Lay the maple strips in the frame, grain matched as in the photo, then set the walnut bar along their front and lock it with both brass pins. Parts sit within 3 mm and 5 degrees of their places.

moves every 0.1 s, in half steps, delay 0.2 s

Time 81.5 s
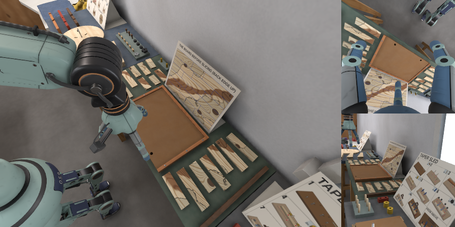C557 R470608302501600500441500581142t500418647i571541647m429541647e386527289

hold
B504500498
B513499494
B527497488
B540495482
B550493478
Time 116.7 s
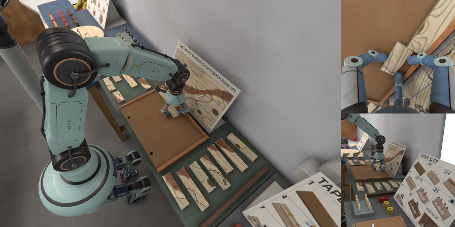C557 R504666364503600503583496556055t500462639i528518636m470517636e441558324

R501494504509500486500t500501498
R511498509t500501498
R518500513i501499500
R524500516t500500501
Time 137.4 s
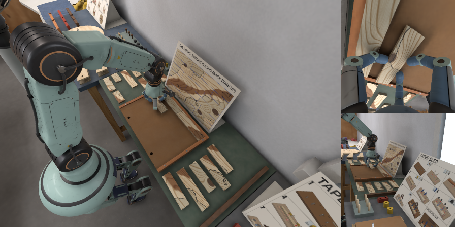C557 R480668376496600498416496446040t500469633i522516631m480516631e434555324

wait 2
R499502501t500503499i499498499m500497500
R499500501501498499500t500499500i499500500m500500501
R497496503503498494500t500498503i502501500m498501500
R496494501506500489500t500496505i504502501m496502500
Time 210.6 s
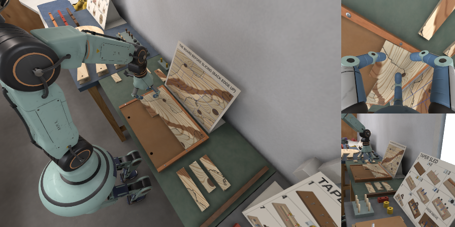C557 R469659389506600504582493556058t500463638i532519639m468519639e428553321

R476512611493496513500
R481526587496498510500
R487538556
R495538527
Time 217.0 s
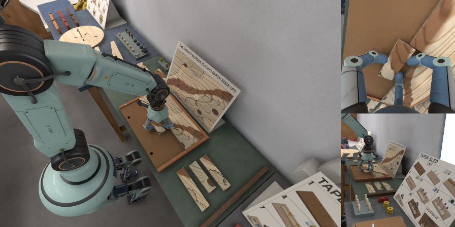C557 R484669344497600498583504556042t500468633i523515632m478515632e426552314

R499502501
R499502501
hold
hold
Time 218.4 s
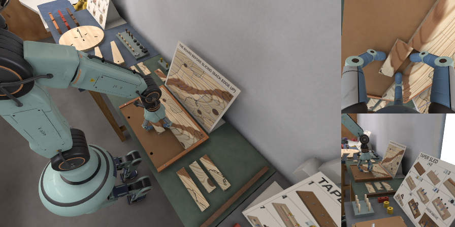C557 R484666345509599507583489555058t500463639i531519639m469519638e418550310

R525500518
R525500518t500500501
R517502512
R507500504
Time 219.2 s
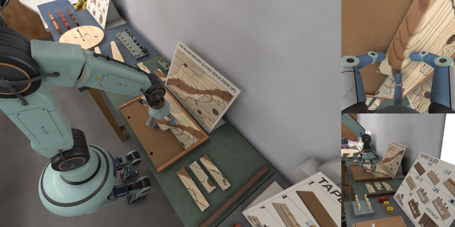C557 R490665348511599508582486555058t500463639i532519639m468519639e421550311

R535474450
R554484426497500503500
R567492408496500507500
R573498400493500510500
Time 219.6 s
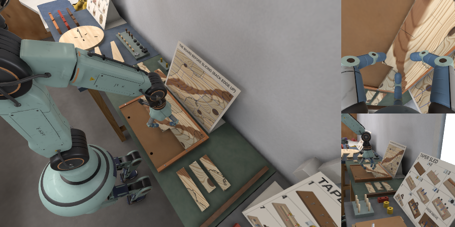C557 R496660338510599508583488555058t500463639i532519639m468519639e420550311

R576500394491500508500
R575500396491500508500
R573502397491500508500
R573504397491500508500
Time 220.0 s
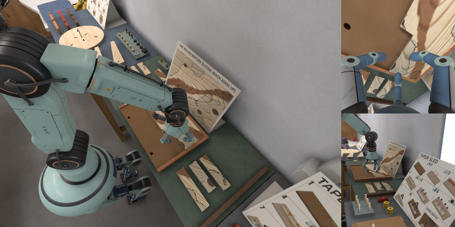C557 R512659316503600503583496556058t500463639i532519639m468519639e434554313

R573506397491500508500
R569512404493500507500
R556528422
R538540447
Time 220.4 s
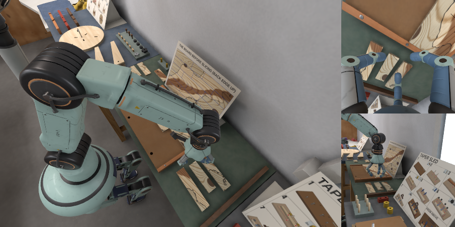C557 R525660296497600499583503556058t500463639i532519639m468519639e452561308

R520540472
R506532492
R500516500
R499506501
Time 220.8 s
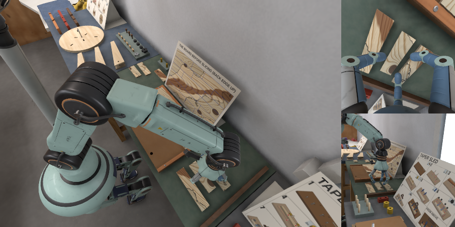C557 R532667287496600498583505556058t500463639i532519639m468519639e459566305

hold
hold
hold
R501504499
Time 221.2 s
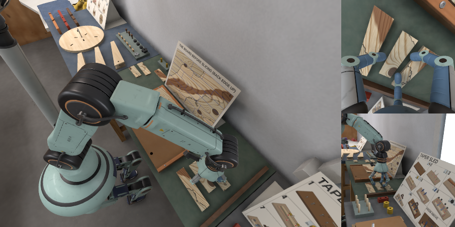C557 R532669287496600498583505556058t500463639i532519639m468519639e459566305

R501508499499500499500
R501512499
R500514500
R500512500
R500508500
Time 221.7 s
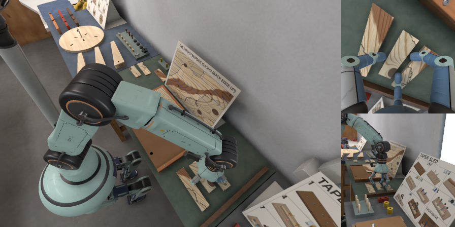C557 R532671287497600497583504556058t500463639i532519639m468519639e460566305

hold
R500504500
Rm501500500
hold
Rt500502498i495497495m506497495
R500506500t500510496i499499500m502500500
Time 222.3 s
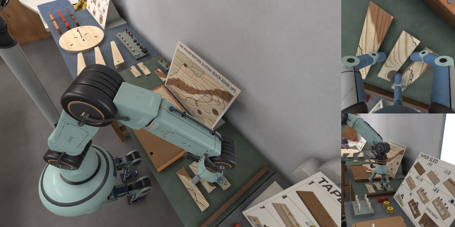C557 R532672287497600497583504556058t500463639i532518638m468518638e460566305

R500508500t500504499i496497499m504498499
R500508500t500504498i495497499m505497499
R500510500
hold
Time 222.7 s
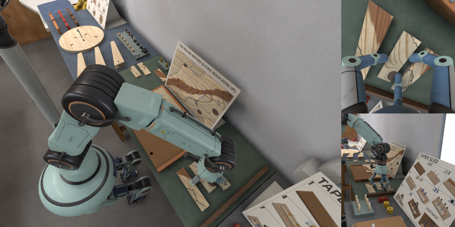C557 R532673287497600497583504556050t500467637i529516636m472516636e461567305

R497508500t500504498i496498499m503498499
Rt500504497i496498498m504498498
hold
R500506500t500504497i497497497m503497497
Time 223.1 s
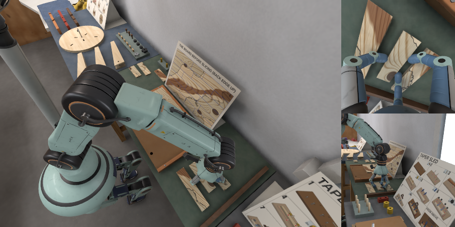C557 R532673287497600497583504556046t500467636i526516634m474516634e461567305

R500502500t500507496i495496496m505496496
R500498500
R500492500
R500482500
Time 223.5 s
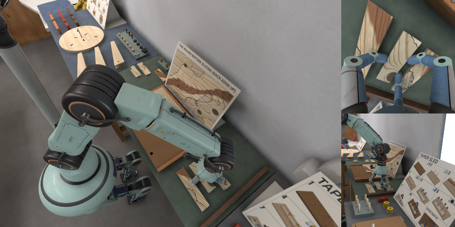C557 R532673287497600497583504556043t500468634i524516632m476515632e461567305

R500476500t500506498i498495499m502496499
R500474500
R500476500
R500484500
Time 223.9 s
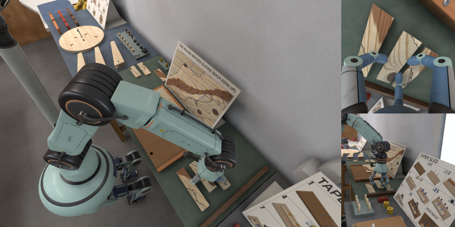C557 R532669287497600497583504556043t500468633i523515632m477515632e459565305

hold
Ri499495498m501495498
hold
R500498500
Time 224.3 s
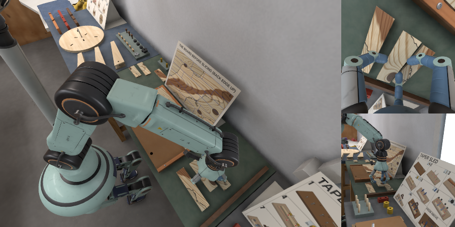C557 R532667287497600497583504556043t500468634i523515632m477515632e458565305

R499490501
R491480508
R474474528
R455476548497500500500
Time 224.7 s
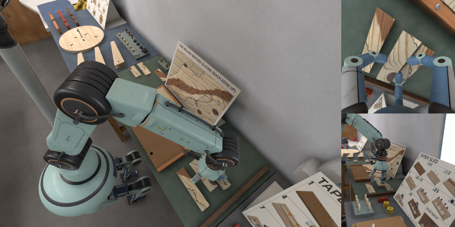C557 R531664287497600497583504556043t500468634i523515632m477515632e457564305

R437484568496500498500
R423492582494502497500t500507497i500495499m500495499
R419498586494502497500
R420502584496500498500
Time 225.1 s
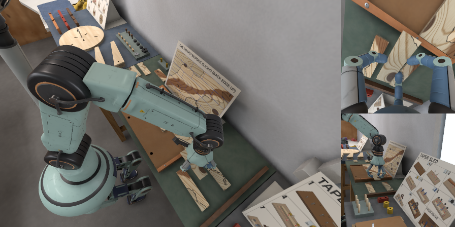C557 R519661301498600494583505555043t500468634i523515632m477515632e443557311

R427506577497500500500
R440510562
R462514541
R480514522
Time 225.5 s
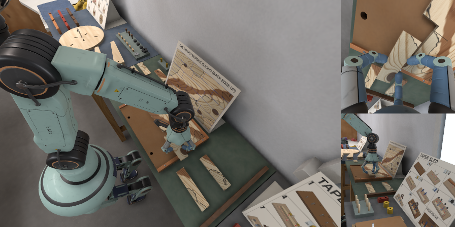C557 R502662318500600491584505555043t500468634i523515632m477515632e431553313

R491510508
R497504503501500499500
R500500500
hold
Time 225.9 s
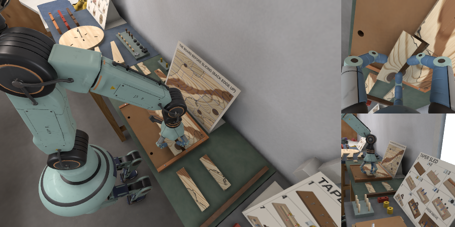C557 R500664320500600492584504555043t500468634i523515632m477515632e430552313

hold
hold
R501508499
R503516500
R501516501
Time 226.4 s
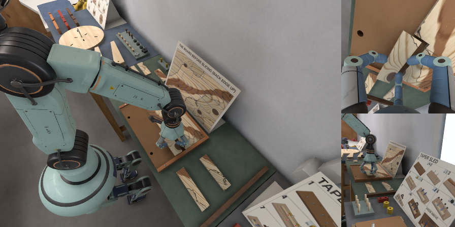C557 R500664320500600492584504555043t500468634i523515632m477515632e430552314

R500512503
R497506503
R496504507
hold
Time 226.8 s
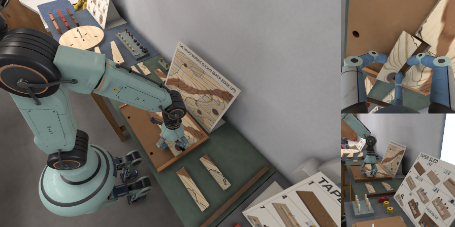C557 R500668321500600492584504555043t500468634i523515632m477515632e432553314

R499502501501500501500
R500506500507500504500
R500508500510500507500
R500506500508500506500
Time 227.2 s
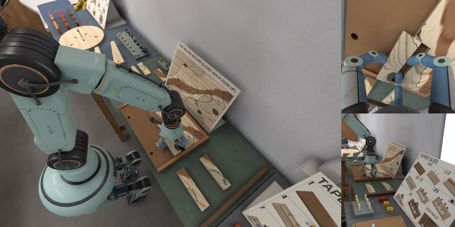C557 R500668321499600493584505555043t500468634i523515632m477515632e432553314

hold
R500502500
hold
hold
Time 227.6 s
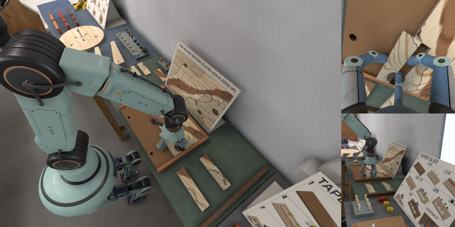C557 R500669321496600498583504555043t500468634i523515632m477515632e434554314

R500500500t500503499i500497500m500498500
R500496500501500499500t500501500i499500500m500500501
R500492500502500496500t500498503i502501500m498501500
R500488500504500493500t500496505i504502501m496502501
R497488500507500487500t500493507i508503506m492504506
R499488499512500483500t500497503i508503506m493503506
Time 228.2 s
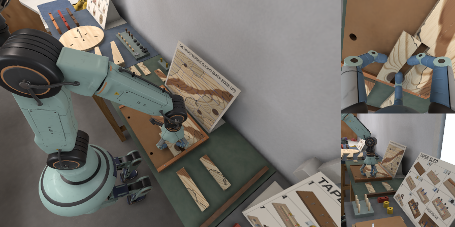C557 R500668321498600499583502555045t500466635i524516632m476516632e431553313

R500492500510500485500t500500499i505502505
R503494503509500489500t500501499
R511496509504500493500t500501499
R520500512t500501499
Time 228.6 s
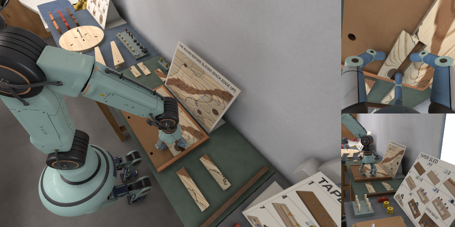C557 R500666321509599506583489555058t500462639i532519638m468519638e425551312

R524502516t500501499
R524500516
R515500510
hold
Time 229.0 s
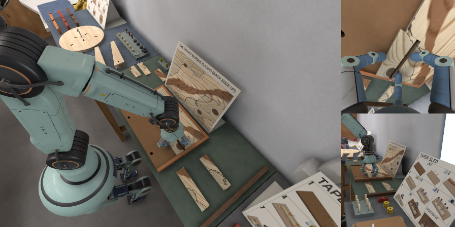C557 R505665325511599507583487554058t500464638i532519638m468519638e428552313

R497494497
R492488497t500501500
R488478508
R485470528
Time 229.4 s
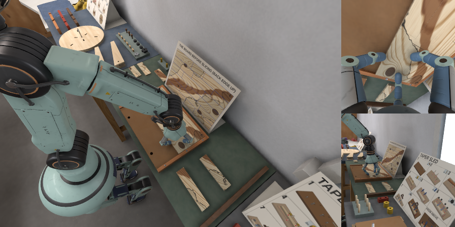C557 R505665325511599507583487554058t500463638i532519638m468519638e427552313

R477474563500500503500
R465486594
R458496615
R454500623500498503500
